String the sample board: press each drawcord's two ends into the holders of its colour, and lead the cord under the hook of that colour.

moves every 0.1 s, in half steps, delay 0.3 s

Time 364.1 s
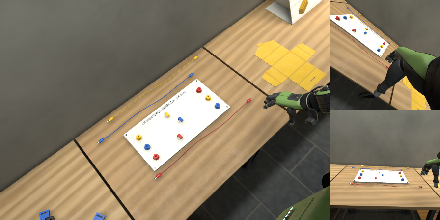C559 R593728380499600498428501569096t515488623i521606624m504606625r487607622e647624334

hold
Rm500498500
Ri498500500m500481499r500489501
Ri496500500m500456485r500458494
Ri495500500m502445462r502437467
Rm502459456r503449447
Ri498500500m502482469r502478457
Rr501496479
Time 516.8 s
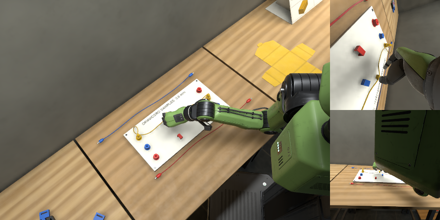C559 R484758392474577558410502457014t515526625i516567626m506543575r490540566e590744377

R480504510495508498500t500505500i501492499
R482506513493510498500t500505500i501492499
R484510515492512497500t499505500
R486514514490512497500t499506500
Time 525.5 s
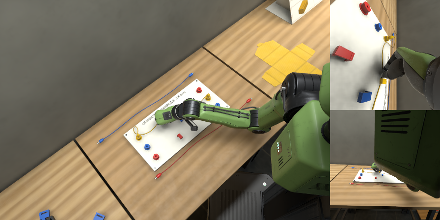C559 R476767397486585551404502471000t512540625i517549625m506545565r490542558e578743378

R514476480498498505500
R510462477t503510496
R505450479497500499500t503504498i495498498m500500502r500500502
R497444482496502500500t503498501i494503501m500499507r500499505
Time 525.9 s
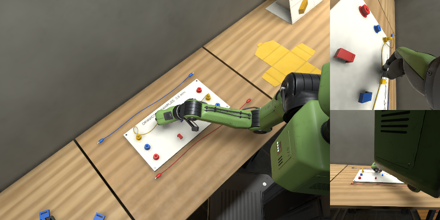C559 R477766395483585550404499471000t513544624i524544623m506545563r490543556e580743378

R488442481496502500500t503486502i494515502m500499507r500499505
R484442480495502498500t506491502i497513502m500500506r500499506
R480446482495502498500t507485502i497520503m500500506r500499505
R483454483495502498500t505486501i498517501m500500504r500499504
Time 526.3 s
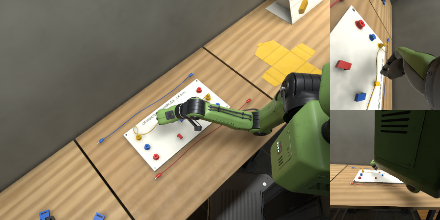C559 R478754390483586548404497471000t509546622i519545624m506544567r490542559e576743375

R489474489t501489500
hold
R500500500500500500500
hold
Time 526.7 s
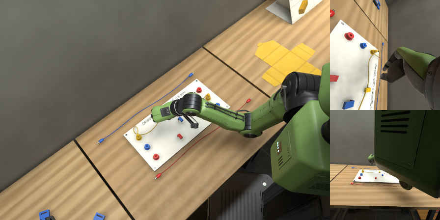C559 R474744387484588545404497472007t515531624i516563626m506544574r490541565e568742373

hold
hold
B500500506
B500500520
B500500538
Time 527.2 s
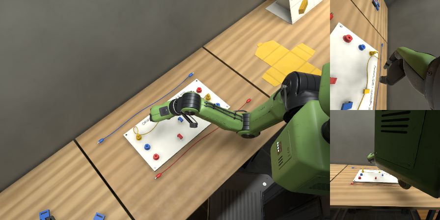C559 R474743386484588544404497472016t515525624i516568625m506544574r490540566e567742373

B500500549
R499498496 B500500550
R499498498 B500500539
B500500521
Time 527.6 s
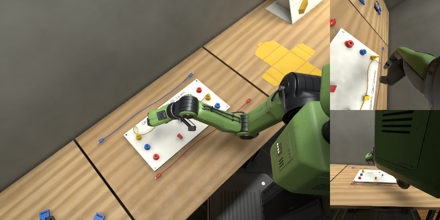C559 R470743379482588543406497466016t515525624i516568625m506544574r490540566e563742371

hold
R503500504
hold
hold
